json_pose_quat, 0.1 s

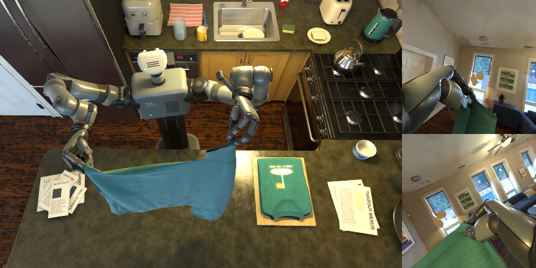R 579 -214 729, 82 52 -26, 58 -75 32, 0, tips 16 42 123, 24 49 125, 6 46 124, -14 43 56. L 580 240 814, 70 -58 -42, -70 -47 -53, 0, tips 9 -41 122, 23 -41 121, 6 -60 125, -13 -50 119. Base. Camera 882 112 1459, -45 5 -89, 14 99 -1
{"right": {"position": [0.579, -0.214, 0.729], "rotation": [0.067, -0.713, -0.347, -0.606], "gripper": 0.000, "thumb": [0.016, 0.042, 0.123], "index": [0.024, 0.049, 0.125], "middle": [0.006, 0.046, 0.124], "ring": [-0.014, 0.043, 0.056]}, "left": {"position": [0.580, 0.240, 0.814], "rotation": [0.019, 0.666, -0.514, 0.540], "gripper": 0.000, "thumb": [0.009, -0.041, 0.122], "index": [0.023, -0.041, 0.121], "middle": [0.006, -0.060, 0.125], "ring": [-0.013, -0.050, 0.119]}, "base": [0.000, 0.000, 0.000]}

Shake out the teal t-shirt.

{"right": {"position": [0.575, -0.215, 0.720], "rotation": [0.067, -0.715, -0.348, -0.603], "thumb": [0.023, 0.080, 0.101], "index": [0.022, 0.028, 0.114], "middle": [0.006, 0.028, 0.112], "ring": [-0.013, 0.042, 0.057]}, "left": {"position": [0.574, 0.238, 0.804], "rotation": [0.022, 0.666, -0.518, 0.537], "thumb": [0.023, -0.077, 0.102], "index": [0.022, -0.025, 0.111], "middle": [0.006, -0.046, 0.119], "ring": [-0.013, -0.048, 0.118]}}
